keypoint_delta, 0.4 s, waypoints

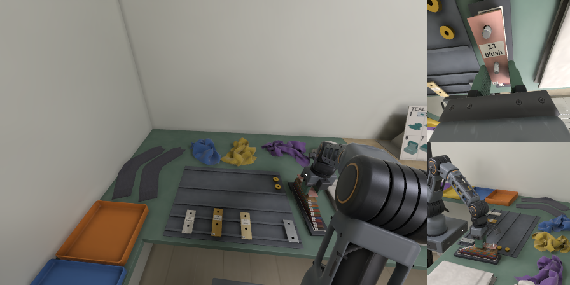R 392 537 409, 0 100 0, 100 0 -1, 35. Base. Camera 628, 0 59 80, 100 0 0

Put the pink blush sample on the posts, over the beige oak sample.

R501500499507500499493500499 B500500500
